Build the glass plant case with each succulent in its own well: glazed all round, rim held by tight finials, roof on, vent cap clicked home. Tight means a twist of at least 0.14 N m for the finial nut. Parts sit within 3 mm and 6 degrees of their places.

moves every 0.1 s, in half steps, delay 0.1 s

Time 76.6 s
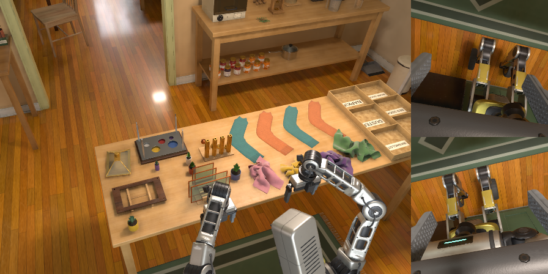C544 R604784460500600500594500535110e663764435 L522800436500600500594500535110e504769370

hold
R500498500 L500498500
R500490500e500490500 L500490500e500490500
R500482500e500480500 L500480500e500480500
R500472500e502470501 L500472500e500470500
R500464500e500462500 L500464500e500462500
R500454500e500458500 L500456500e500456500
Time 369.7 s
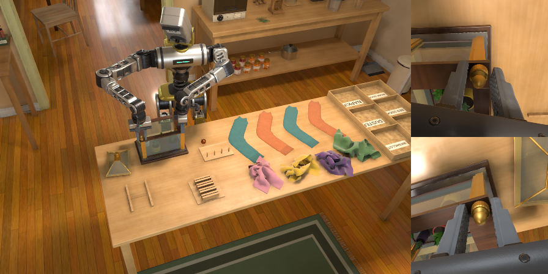C544 R427819575500600499404500473020e377761627 L479819593500600501508501400020e534748638

hold
R502500500500522500500 L500500500500524500500e500496502
R502500500500564500500 L500500500500566500500
R502500500500596500500e505490497 L500500500500596500500
R502500500500606500500 L500500500500606500500
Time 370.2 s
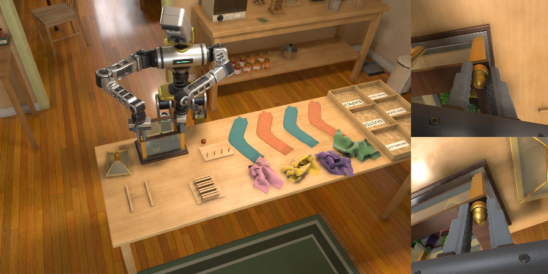C544 R427819575500600500400500494019e377760627 L479819593500600501486501401019e534748638

R502500500500608500500 L500500500500608500500e506510499
R502500500500608500500 L500500500500608500500
R502500500500608500500 L500500502500608500500
R502500500500608500500 L500500502500606500500e506510499
R502500500500608500500 L502500502500606500500
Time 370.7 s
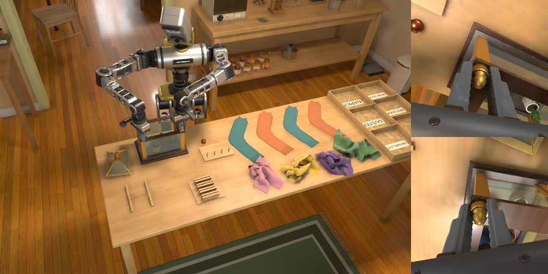C544 R426819575499600500439500579019e377759627 L479819593501600500410501456019e535752637

R502500500500608500500 L502500502500608500500
R502500500500608500500e502492500 L502500502502608500500e504506501
R502500500500608500500 L502500502502608500500
R502500500500606500500 L502500502500608500500
R502500500500606500500 L502500502500608500500
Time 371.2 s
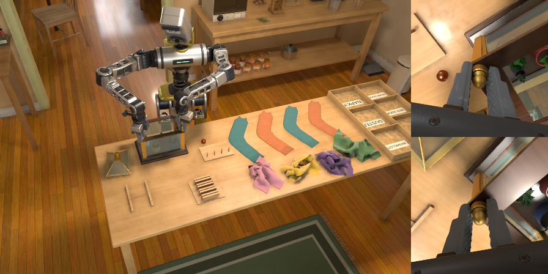C544 R426819575500600501523500597019e378758627 L479819593500600499409501542019e536755637

R502500500500608500500e502492500 L504500501500606500500e504504499
R502500500500608500500 L504500501500606500500
R502500500500608500500 L504500501500608498500
R502500500500608500500 L504500499500608498500
R502500500500606500500 L504500499500606498500e500502500
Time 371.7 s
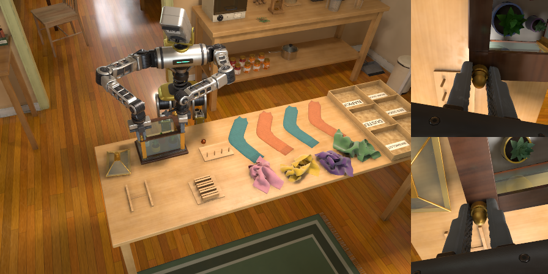C544 R427819575500600501597500525019e378757627 L479819593500600499494501600019e537757636

R502500500500606500500 L504500499500606498500
R502500500500608500500e500490502 L504500499500608498500
R502500500500608500500 L504500499500608500500
R502500500500608500500 L504500499500608500500
R502500500500608500500 L504500497500606500500e500502500
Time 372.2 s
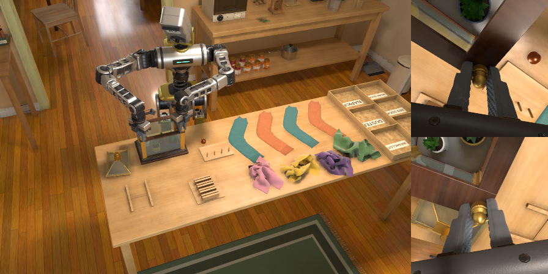C544 R427819575501600500575500434019e378755627 L479819594499600500580501560019e538760636

R502500500500606500500 L504500497500606500500
R502500500500606500500 L502500498500608500500
R502500500500608500500e504488499 L502500498500608500500e500504500
R502500500500608500500 L502500498498606500500
R502500500500584500500 L502500498500584500500
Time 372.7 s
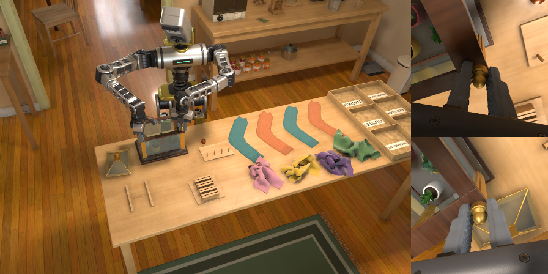C544 R427819575500600500486500401019e378754627 L479819594500600501594501467019e538761636

R502500500500542500500 L502500498500542500500
hold
hold
R502500500500500500514 L500500498500500500515
R502500500500500500509 L500500498498500500509
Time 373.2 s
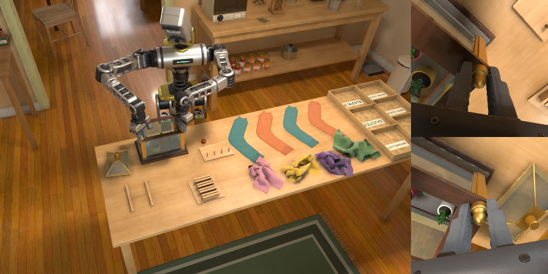C544 R427819575500600499450500413019e378753627 L479819594500600501575501434019e538762636

L500500500
hold
R498500500500492500500 L500500500502492500500
R498500500500456500500 L500500500502456500500
R500500500500416500500 L498500500500416500500e498492500
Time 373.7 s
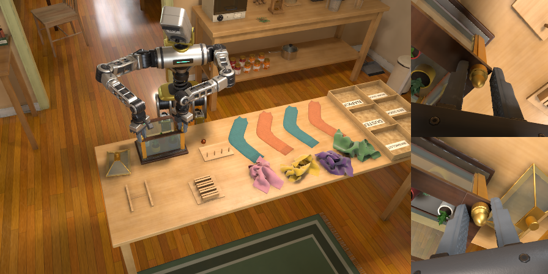C544 R427819575500600499452500413028e378753627 L480819593500600500576500435028e538762636

R500500500500396500500 L500500500498398500500
R500500500500394500500 L500500500500394500500
R500502500500394500500e500502500 L500500500500392500500e498490500
R500500498500392500500 L500500500500392500500
R500500498498392500500 L500500500500394500500
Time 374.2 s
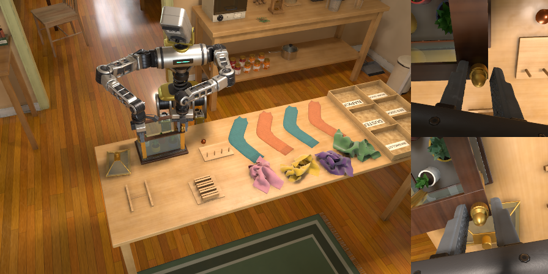C544 R427819575501600500536500407028e378755627 L479819593500600500598500517028e538760636

R500500500498392500500 L500500500500394500500
R500500500500392500500 L500500500500392500500e498492500
R500500500500394500500 L500500500500392500500
R500500500500394500500 L500500500500392500500e498486502
R500500500500392500500 L500500500500392500500
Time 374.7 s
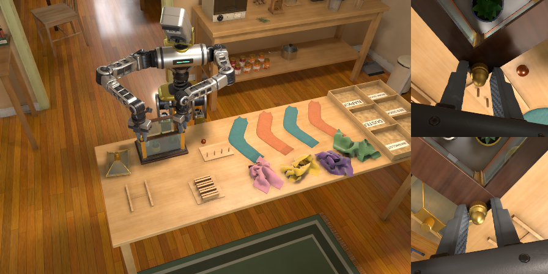C544 R427819574501600500595499469028e378757627 L479819593500600500549500587028e537759636

R500500500500392500500e498498502 L500500500500394500500
R500500500500394500500 L500500500500394500500
R500500500500394500500 L500500500500392500500e496490501
R500500500500392500500 L500500500500392500500
R498500500500392500500 L500500500500394500500
